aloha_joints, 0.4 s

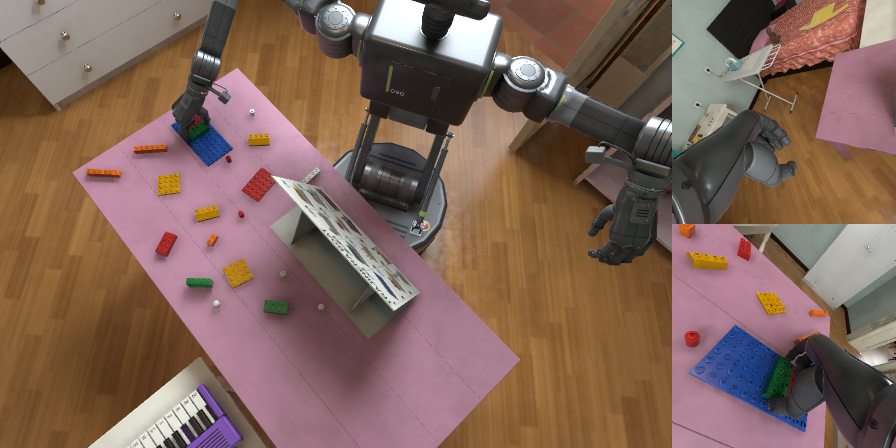R joints 84 120 -115 112 47 -23 50, 236 -599 26, 1 0 -100, 88 -47 0, 39, tips 14 9 124, 14 81 125, 6 45 63, -11 43 56, -22 42 51. L joints 94 80 -39 112 81 -108 39, 388 428 409, 0 0 -100, -97 -25 0, 26, tips 15 -26 124, 21 -67 126, 4 -67 125, -12 -68 122, -28 -70 109. Torso joints 220. Base. Camera 835 32 1223, -35 -10 -93, -33 94 3
[1.644, 1.392, -0.686, 1.955, 1.416, -1.888, 0.678, 0.27, 0.015, -0.026, 0.124, 0.021, -0.067, 0.126, 0.004, -0.067, 0.125, -0.012, -0.068, 0.122, -0.028, -0.070, 0.109, 1.464, 2.092, -2.008, 1.956, 0.821, -0.401, 0.876, 0.41, 0.014, 0.009, 0.124, 0.014, 0.081, 0.125, 0.006, 0.045, 0.063, -0.011, 0.043, 0.056, -0.022, 0.042, 0.051, 0.220, 0.000, 0.000, 0.000]

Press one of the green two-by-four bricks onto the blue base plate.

[1.644, 1.392, -0.686, 1.955, 1.416, -1.888, 0.678, 0.27, 0.015, -0.026, 0.124, 0.021, -0.067, 0.126, 0.004, -0.067, 0.125, -0.012, -0.069, 0.122, -0.028, -0.070, 0.109, 1.464, 2.094, -2.010, 1.957, 0.820, -0.399, 0.876, 0.46, 0.014, 0.005, 0.124, 0.014, 0.085, 0.125, 0.006, 0.045, 0.063, -0.011, 0.043, 0.056, -0.022, 0.042, 0.051, 0.220, 0.000, 0.000, -0.001]
